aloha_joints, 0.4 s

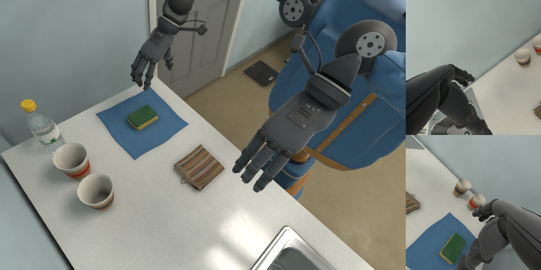R joints 2 116 -22 122 76 -24 37, 415 -446 226, 3 -2 -100, 99 13 2, 96, tips 17 -13 122, 29 106 123, 6 107 125, -18 107 121. L joints 107 10 -82 93 -111 95 -99, 498 -28 388, 0 0 -100, -100 0 0, 96, tips 17 13 122, 29 -106 123, 6 -107 125, -18 -107 121. Torso joints 499. Camera 773 19 758, -48 -33 -82, -71 70 13
[1.872, 0.179, -1.433, 1.629, -1.931, 1.656, -1.734, 1.00, 0.017, 0.013, 0.122, 0.029, -0.106, 0.123, 0.006, -0.107, 0.125, -0.018, -0.107, 0.121, 0.030, 2.032, -0.385, 2.131, 1.329, -0.419, 0.639, 1.00, 0.017, -0.013, 0.122, 0.029, 0.106, 0.123, 0.006, 0.107, 0.125, -0.018, 0.107, 0.121, 0.499]

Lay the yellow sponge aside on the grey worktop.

[1.874, 0.180, -1.432, 1.628, -1.930, 1.657, -1.735, 1.00, 0.017, 0.013, 0.122, 0.029, -0.106, 0.123, 0.006, -0.107, 0.125, -0.018, -0.107, 0.121, 0.007, 1.766, -0.246, 2.059, 1.217, -0.595, 0.523, 1.00, 0.017, -0.013, 0.122, 0.029, 0.106, 0.124, 0.006, 0.107, 0.125, -0.018, 0.107, 0.121, 0.498]
